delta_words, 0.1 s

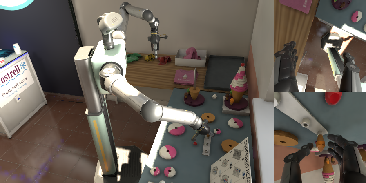R 348 1064 1064, 47 78 40, -65 0 76, 40, tips 0 -29 145, 23 29 147, 0 29 147, -23 28 147. L 72 744 1644, 0 100 0, -2 0 -100, 126, tips 0 76 145, 23 -74 147, 0 -74 147, -23 -74 147. Base. Camera 1902, -5 55 83, 100 10 0

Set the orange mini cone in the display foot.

R right 1 down 2 away 1 tipaway 0 open 1t500499500i500500500m500500500r500500500 L left 1 tipaway 0 B500500500
